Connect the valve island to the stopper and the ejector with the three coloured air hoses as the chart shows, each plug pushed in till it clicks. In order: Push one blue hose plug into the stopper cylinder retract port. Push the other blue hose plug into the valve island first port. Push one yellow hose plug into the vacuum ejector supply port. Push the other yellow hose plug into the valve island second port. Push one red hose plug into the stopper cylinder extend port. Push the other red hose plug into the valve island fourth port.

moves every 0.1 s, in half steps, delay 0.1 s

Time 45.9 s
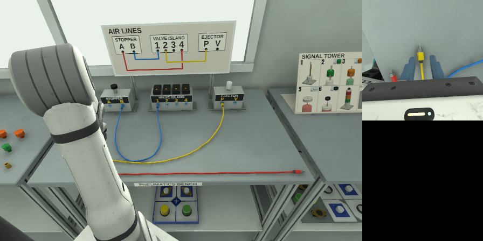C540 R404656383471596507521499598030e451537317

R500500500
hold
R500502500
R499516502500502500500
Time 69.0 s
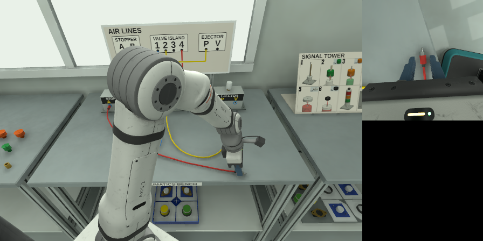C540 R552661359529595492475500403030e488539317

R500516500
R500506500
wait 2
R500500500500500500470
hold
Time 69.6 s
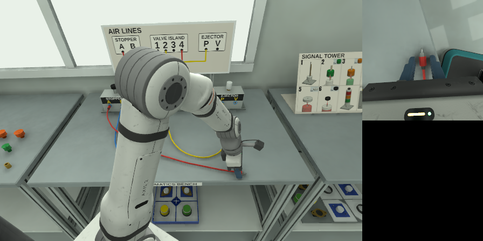C540 R552663359529595493475500403030e489540318

hold
hold
hold
hold
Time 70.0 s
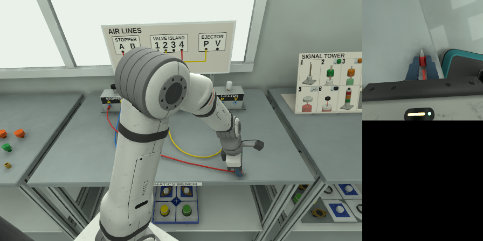C540 R552663359529595492475500403013e489540318

hold
hold
R495480507500492500500
R490458515500484500500
R483438526500474500500
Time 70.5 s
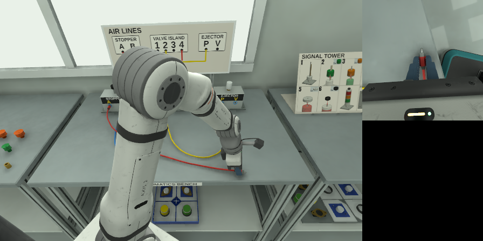C540 R551659361529595494481500402013e486539316

R480434535500468500500
R474444543500464500500
R469460550500464500500
R465478559499464502500
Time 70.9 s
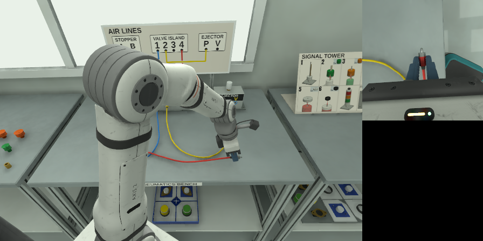C540 R546648369530595501505500400013e479536312

R462490562499464502500
R461498564502464501500
R461498564502464501500
R460498564500462500500
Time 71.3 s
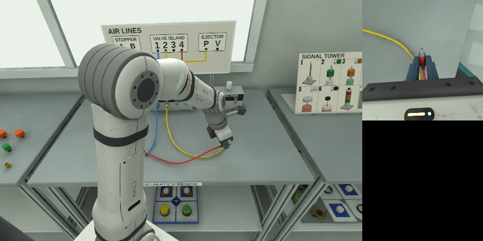C540 R538646383528595509531500405013e478537315

R459498565500462500500
R459496565502464501500
R460498564502464501500
R460498564500464500500
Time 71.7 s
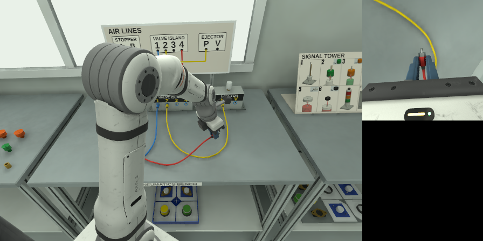C540 R529646397525595516555500417013e477538319

R460498564500464500500
R460496564500464500500
R460496562502464501500
R458496563501464503500
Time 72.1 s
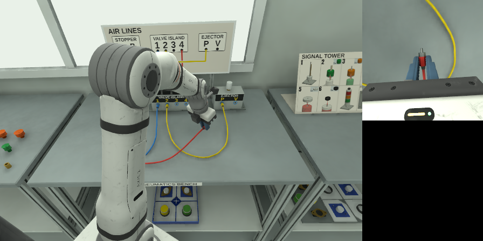C540 R521646410520595522575499434013e477540325

R458498563499462502500
R460498564500462500500
R460498564502464501500
R460498562502464501500
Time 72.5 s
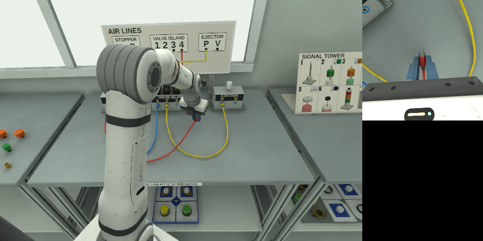C540 R513645423513596527590500456013e477542332

R460500562500464500500
R466506564500466500500
R469512567500466500500
R477522568500468500500
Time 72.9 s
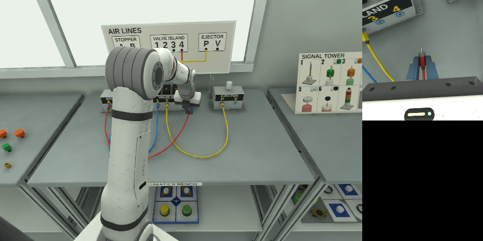C540 R505646437506596528598500481013e478547341

R484528567502472501500
R490528558502478501500
R496524543502484501500
R499514523500490500500
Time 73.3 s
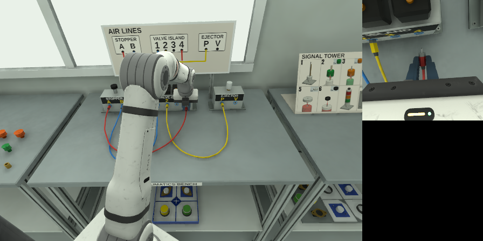C540 R503652449500596529600500498013e479554352

hold
hold
hold
R499500502
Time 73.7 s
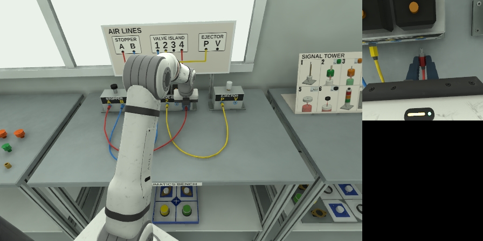C540 R503653450500596529600500499013e480555353

R500500511
R499500519
R500500522
R499498519
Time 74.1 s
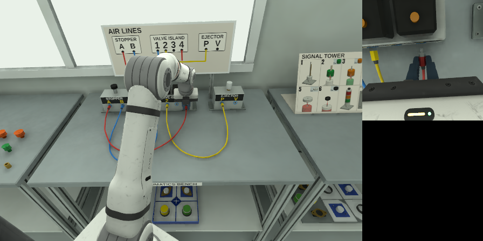C540 R503653453500596529600500499013e480557355

R500498515
R500498515
R500500515503500499500
R500500515
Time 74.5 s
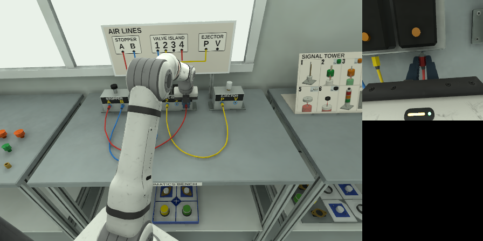C540 R503653456500596529600500499013e480559357

R499500514
R500500515
R500500517
R500500517
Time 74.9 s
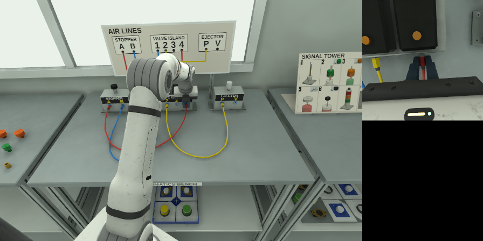C540 R503653456500596528600500499013e480559358

R499500519
hold
hold
R500500504
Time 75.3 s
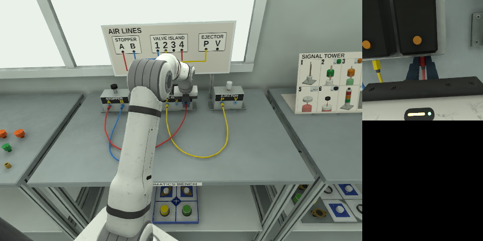C540 R503653457500596529600500499013e480560358

R499500497
R500500496502500501500
hold
hold
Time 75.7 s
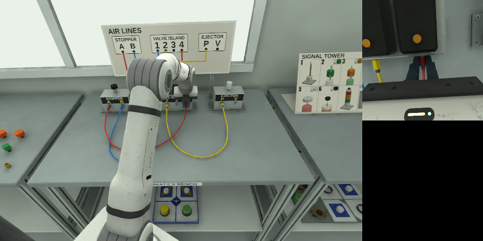C540 R503653457500595530600500499013e480559357

R500498500500500500500
hold
hold
hold
R500498500500500500513
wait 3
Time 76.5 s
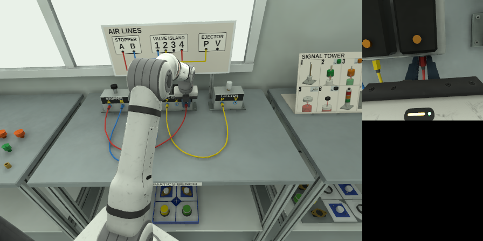C540 R503653457500595530600500499025e480559357

hold
hold
R499478487500500500504
R499454476
R499432459
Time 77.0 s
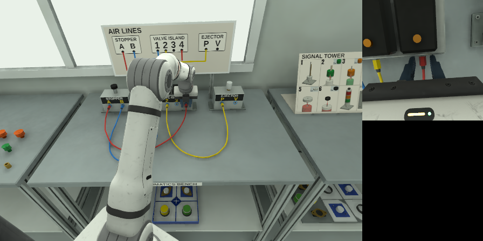C540 R503650456500595530600500499030e480556354

R500428446
R501432438
R500442435
R500458442
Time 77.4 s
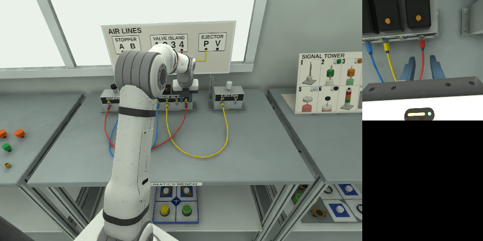C540 R503636444500595530600500499030e477547341

R499470454
R500484474
hold
hold
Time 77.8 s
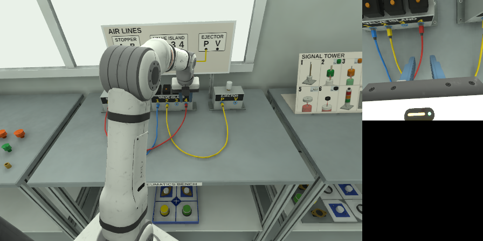C540 R503630437500595530600500499030e476543335

hold
hold
hold
hold
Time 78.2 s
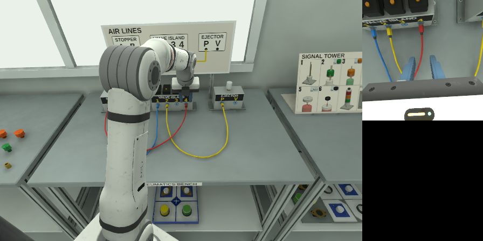C540 R503630437500595530600500499030e476543335

hold
hold
hold
hold
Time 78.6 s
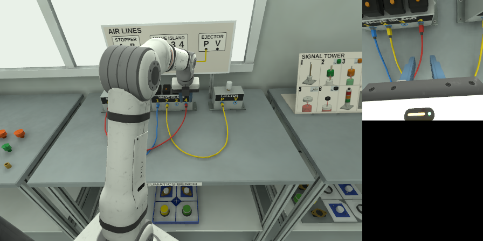C540 R503630437500595530600500499030e476543335

hold
hold
hold
hold
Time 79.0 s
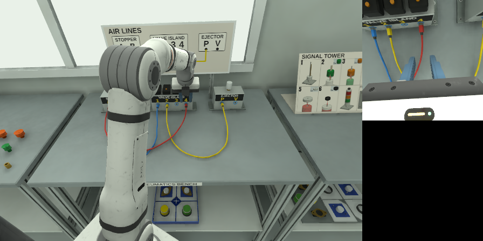C540 R503630437500595530600500499030e476543335

done
